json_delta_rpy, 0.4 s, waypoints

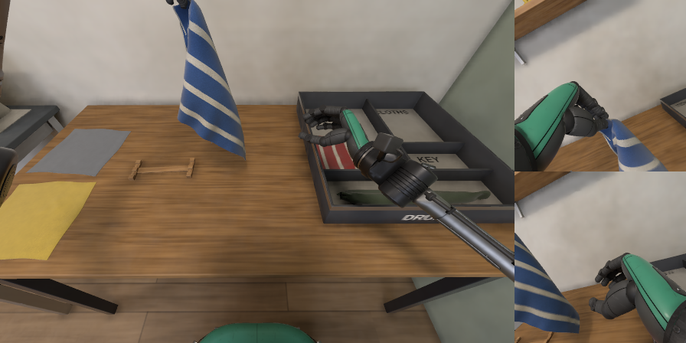R 510 -114 255, 47 80 -36, 85 -31 42, 30, tips 15 24 124, 21 69 125, 4 69 125, -13 70 121, -28 72 109. L 588 129 476, 45 -26 -86, -89 -3 -46, 0, tips 13 -38 126, 20 -51 126, 5 -50 127, -12 -47 122, -28 -49 109. Base. Head 0 43. Camera 120 0 534, 67 0 -74, 0 -100 0

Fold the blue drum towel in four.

{"right": {"position": {"x": -6.9, "y": 21.5, "z": -12.3}, "rotation": {"roll": 8.4, "pitch": 8.1, "yaw": 6.9}, "thumb": {"thumb_x": 0.1, "thumb_y": 0.4, "thumb_z": 0.0}, "index": {"index_x": 0.0, "index_y": -0.5, "index_z": 0.0}, "middle": {"middle_x": 0.0, "middle_y": -0.4, "middle_z": 0.0}, "ring": {"ring_x": 0.0, "ring_y": -0.5, "ring_z": 0.0}, "little": {"little_x": 0.0, "little_y": -0.3, "little_z": 0.0}}, "left": {"position": {"x": -6.0, "y": 5.6, "z": 29.6}, "rotation": {"roll": 0.1, "pitch": 0.1, "yaw": -11.2}, "thumb": {"thumb_x": 4.9, "thumb_y": -27.4, "thumb_z": -10.8}, "index": {"index_x": -0.8, "index_y": 12.3, "index_z": -4.7}, "middle": {"middle_x": -0.7, "middle_y": 7.6, "middle_z": -4.1}, "ring": {"ring_x": 0.0, "ring_y": -0.2, "ring_z": 0.0}, "little": {"little_x": 0.0, "little_y": -0.3, "little_z": 0.0}}, "base": {"forward": 0.0, "left": 0.1, "turn_left": 0.0}}
